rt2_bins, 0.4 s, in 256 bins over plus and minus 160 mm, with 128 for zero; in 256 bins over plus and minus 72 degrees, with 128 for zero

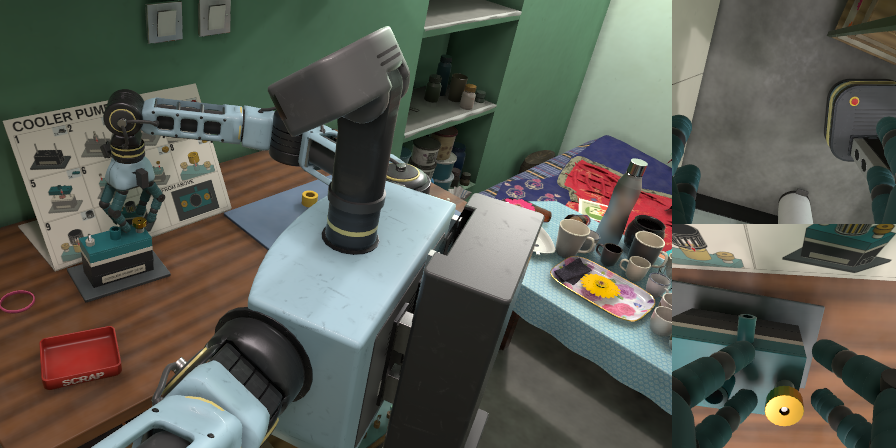R 584 -203 114, 0 0 -100, -29 -96 0, 35, tips 18 -26 131, 19 26 131, -19 26 131, -19 -26 131. L 337 472 221, 0 0 -100, 0 -100 0, 112, tips 19 66 131, 19 -66 131, -19 -66 131, -19 66 131. Base. Camera -160 576 811, 32 -78 -55, -89 -44 11

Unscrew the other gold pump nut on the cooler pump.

0 121 120 128 128 128 61 174 128 128 128 128 128 128 128 128 128 128 128 128 128 128 128 128 128 128 0 128 128 128 128 128 128 128 128 128 128 128 128 128 128 128
